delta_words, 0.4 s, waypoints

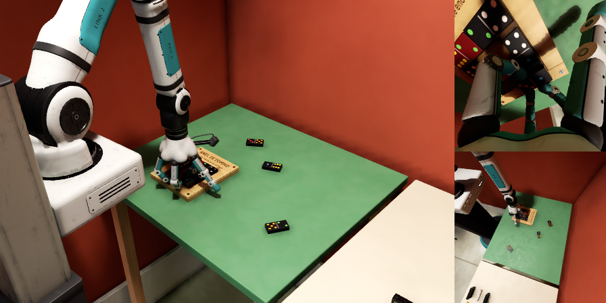R -155 750 1042, -1 100 0, -70 -1 -71, 28, tips 0 -23 132, 109 -35 133, 13 18 132, -13 18 132, -111 -37 131. Base. Camera 1535, -2 53 85, 100 3 0

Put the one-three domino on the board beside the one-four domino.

R right 1 down 5 away 1 close 15t500503498i503499497m499497499r501496498l501501501 B500500500
